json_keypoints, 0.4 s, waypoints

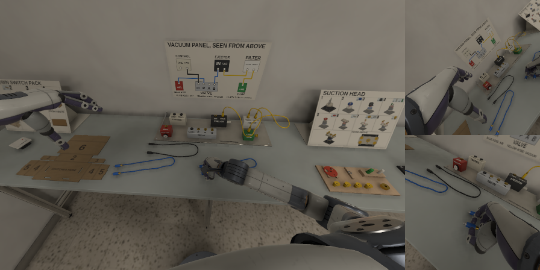R 445 -105 16, 2 37 -93, 100 -7 0, 1, tips 18 35 106, 20 56 107, 7 44 63, -10 41 57, -22 42 51. L 459 220 377, 26 -22 -94, -72 60 -34, 96, tips 15 12 123, 21 -106 124, 4 -106 125, -13 -107 122, -28 -104 102. Base. Head -13 46. Camera 128 -19 617, 68 -16 -72, -23 -97 0
{"right": {"points": [442.6, -149.4, 127.1, 435.1, -104.7, 15.6, 455.6, -106.0, 15.5], "thumb": [17.9, 34.8, 105.8], "index": [19.9, 56.3, 107.5], "middle": [6.6, 44.4, 62.7], "ring": [-10.2, 41.3, 56.6], "little": [-21.7, 41.6, 51.2]}, "left": {"points": [427.4, 247.0, 489.7, 417.3, 255.2, 357.0, 500.7, 185.2, 397.1], "thumb": [15.0, 12.0, 123.1], "index": [21.1, -105.7, 124.2], "middle": [4.0, -106.2, 125.3], "ring": [-12.5, -106.9, 121.5], "little": [-28.1, -104.4, 102.2]}, "base": [0.0, 0.0, 0.000], "head": [-0.234, 0.801]}

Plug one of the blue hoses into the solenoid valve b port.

{"right": {"points": [442.7, -149.4, 143.3, 435.4, -104.6, 31.7, 455.4, -106.0, 31.7], "thumb": [18.0, 42.0, 102.6], "index": [19.9, 49.2, 103.8], "middle": [6.6, 44.4, 62.6], "ring": [-10.1, 42.8, 55.6], "little": [-21.3, 41.2, 51.3]}, "left": {"points": [427.4, 247.0, 489.6, 417.3, 255.2, 357.0, 500.7, 185.2, 397.0]}, "head": [-0.232, 0.801]}
